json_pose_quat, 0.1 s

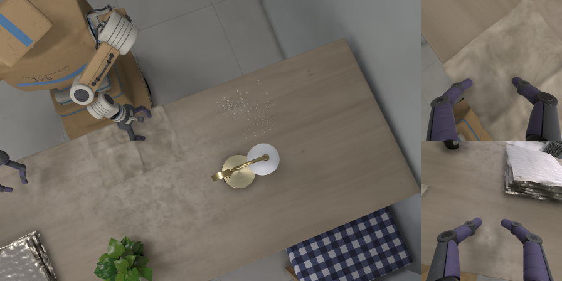R 504 -216 870, 67 3 -74, 17 -98 11, 34, tips 0 -26 146, 0 25 147. L 446 243 766, 24 34 -91, 82 -57 0, 73, tips 0 46 146, 0 -44 146. Camera 772 382 1937, -16 6 -99, 36 93 0
{"right": {"position": [0.504, -0.216, 0.870], "rotation": [0.024, 0.929, 0.098, 0.357], "gripper": 0.034, "thumb": [0.000, -0.026, 0.146], "index": [0.000, 0.025, 0.147]}, "left": {"position": [0.446, 0.243, 0.766], "rotation": [0.100, -0.867, -0.450, -0.190], "gripper": 0.073, "thumb": [0.000, 0.046, 0.146], "index": [0.000, -0.044, 0.146]}}

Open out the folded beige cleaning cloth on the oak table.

{"right": {"rotation": [0.024, 0.929, 0.099, 0.357]}, "left": {"position": [0.447, 0.273, 0.764], "rotation": [0.101, -0.866, -0.450, -0.195], "gripper": 0.075, "index": [0.000, -0.047, 0.147]}}
